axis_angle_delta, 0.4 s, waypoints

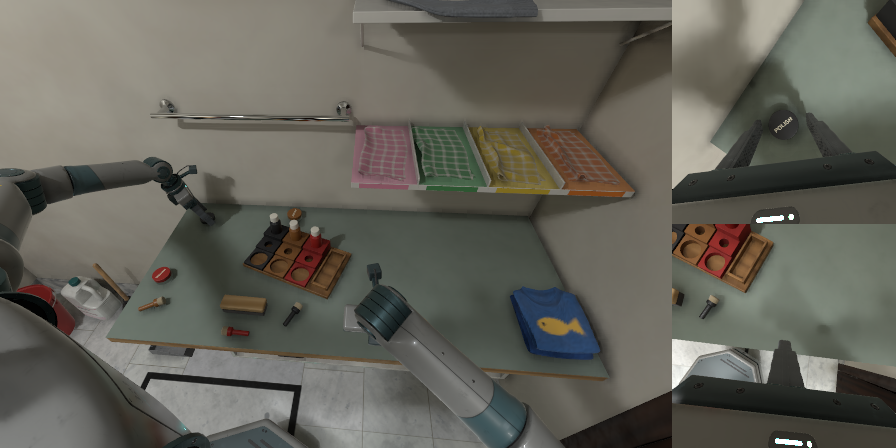R 487 -190 148, 34 16 -93, 42 -91 0, 0. L 638 581 35, 28 -12 -95, -39 -92 0, 81. Base. Camera 155 -303 834, 60 37 -71, 51 -86 -3

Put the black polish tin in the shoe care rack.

right position: 0.0 0.0 0.0; rotation: 0.85 0.53 -0.04 0.1
left position: 0.0 -0.1 -0.8; rotation: 0.63 -0.77 -0.02 0.2
base: 0.0 0.0 0.0
